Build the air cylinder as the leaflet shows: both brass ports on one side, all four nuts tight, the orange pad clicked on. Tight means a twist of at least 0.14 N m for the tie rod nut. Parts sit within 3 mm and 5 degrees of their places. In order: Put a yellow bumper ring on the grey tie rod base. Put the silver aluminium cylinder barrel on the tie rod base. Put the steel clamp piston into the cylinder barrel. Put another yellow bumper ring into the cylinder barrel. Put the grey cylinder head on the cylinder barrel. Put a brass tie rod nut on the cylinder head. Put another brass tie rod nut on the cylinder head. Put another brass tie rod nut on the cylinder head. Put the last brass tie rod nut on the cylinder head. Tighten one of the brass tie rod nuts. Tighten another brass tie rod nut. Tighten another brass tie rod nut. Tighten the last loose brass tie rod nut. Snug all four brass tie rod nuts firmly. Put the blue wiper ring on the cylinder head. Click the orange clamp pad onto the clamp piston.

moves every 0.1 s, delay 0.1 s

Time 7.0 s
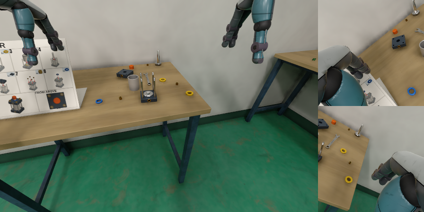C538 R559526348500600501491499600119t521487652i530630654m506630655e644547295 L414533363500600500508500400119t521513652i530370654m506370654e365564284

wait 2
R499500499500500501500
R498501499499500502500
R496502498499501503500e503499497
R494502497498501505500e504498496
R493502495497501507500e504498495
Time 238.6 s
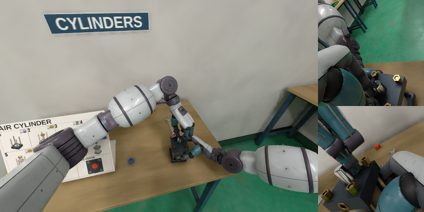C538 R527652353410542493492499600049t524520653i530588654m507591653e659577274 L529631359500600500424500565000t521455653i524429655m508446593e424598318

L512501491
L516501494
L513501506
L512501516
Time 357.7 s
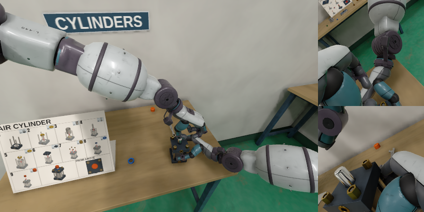C538 R527652353410543492491500600064t523513653i530596655m507597653e659576273 L536619347500600500401500489011t524464633i526419635m508446593e414509322

R511496500t498492500i500512500m499511501
R519491501t499494500i500509500m499509500
R525487502t499497500
R530484503t500499500
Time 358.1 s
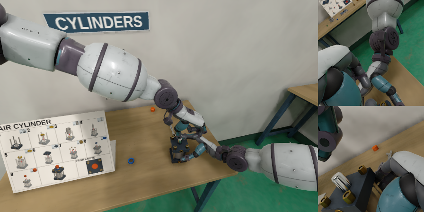C538 R533649353410543492492500600087t522504653i530611655m506611654e661573272 L536619347500600500401500489011t524464633i526419635m508446593e414509322

R529485502
R526487501t500501500
R521489501
R514493501
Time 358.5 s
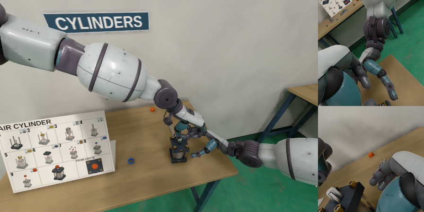C538 R544643354410543493492500600089t521503653i530612655m506612654e665562268 L536619347500600500401500489011t524464633i526419635m508446593e414510322

R508496501
R503499501
hold
hold
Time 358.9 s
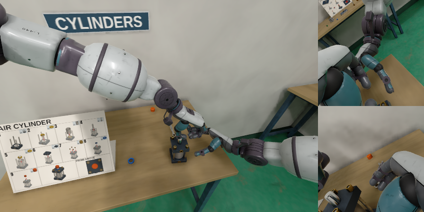C538 R547641355410543492492500600088t521504653i530612655m506612654e666558267 L536619347500600500401500489011t524464633i526419635m508446593e414510322

R500500500
hold
hold
L500500499
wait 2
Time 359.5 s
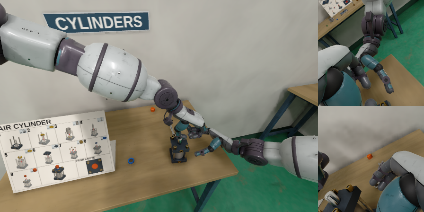C538 R547641355410543492492500600088t521504653i530612655m506612654e666558267 L536619347500600500401500489011t524464633i526419635m508446593e414509322

R501500500 L500499500
R505498500501500500500 L500494500
R512495501502499501500 L498490500t500502500i500498500
R523490500503498501500 L493493499500497500500t500506500i499494500e497489495
R532486499505497500500 L485501499500494500500t500509501i499491500e497480492
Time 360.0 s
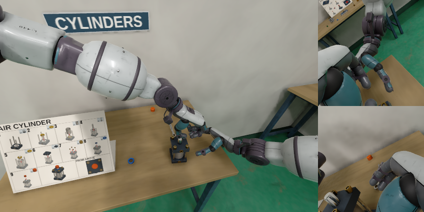C538 R549641355410543493492500600088t521504653i530612655m506612654e667557266 L536618347500600500401500489011t524464633i526419635m508446593e413509321

R537482496508496500500 L475509499500489500500t500509500i499491500e498473489
R537479492510495501500 L466515499500485500500t500506500e494473487
R534478489511494502500 L462517498500484500500e482488488
R531479488512494501500 L462517498500485500500e460520491
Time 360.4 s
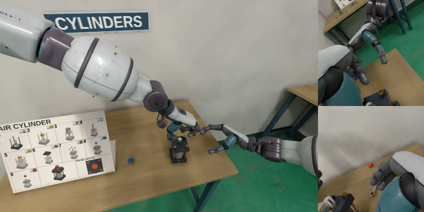C538 R563633353410543493487488598088t521504653i530612655m506612654e670552257 L526620347500600500403500475026t524474633i525409636m508446593e411499317

R530478488513494501500 L460517499500484500500e444545490
R531477486514493501500 L456520501500481500500
R531474486514493502500 L454519501501480500500
R529477487513493502500 L455520499500480501500
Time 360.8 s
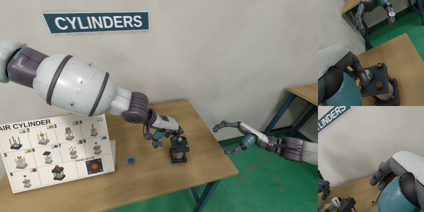C539 R577624348410543493479471593088t521504653i530612655m506612654e674550244 L510627346501600499412500453028t524475633i525408636m508446593e391512312

R525483488511494502500 L455520497500481501500
R520486492509495502500 L455520499501481501500e460533473
R514490495506497501500 L454522499501480501500e463532472
R508493497503497501500 L454521499500480500500e468528472
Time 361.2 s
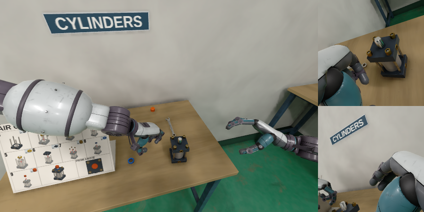C538 R587616343410543493472455585088t521504653i530612655m506612654e675549236 L491635346500600500429500430028t524475633i525408636m508446593e372529302

R504497498502498500500 L456521499500482500500e471525473
L461517499500484501500
L469518499500487501500
L479521500500491501500
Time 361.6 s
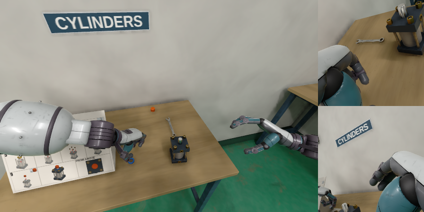C538 R589614342410543493470452583088t521504653i530612655m506612654e675549234 L475642346501600500447500415028t524475633i525408636m508446593e360539291

R501501500 L488522500500494501500
L495518500
L499511500
Le501501501
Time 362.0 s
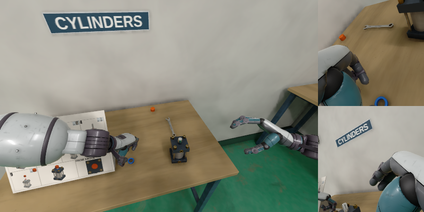C538 R590614342410543493470452583088t521504653i530612655m506612654e675549234 L467650345500600499458499409028t524475633i525408636m508446593e357546287

hold
hold
hold
hold
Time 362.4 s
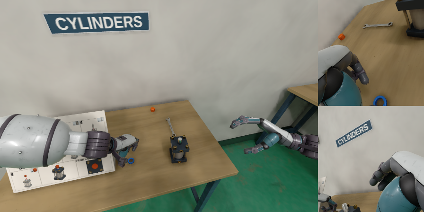C538 R589614342410543493470452583088t521504653i530612655m506612654e675549235 L467653346500600499458499409028t524475633i525408636m508446593e357547288

hold
L500499501
hold
hold
hold
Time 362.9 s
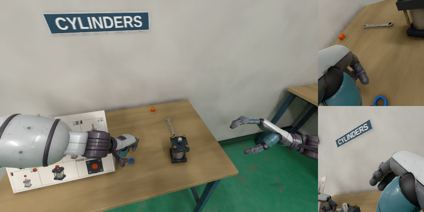C538 R589614342410543493470452583088t521504653i530612655m506612654e675549235 L467652346500600500458499409028t524475633i525408636m508446593e357547288

L499508501t500499500i500501500
L499515502
L499523501t500496499i500503499m500500498e503514503
L500524502t500499500i500501500m500500501e503515503
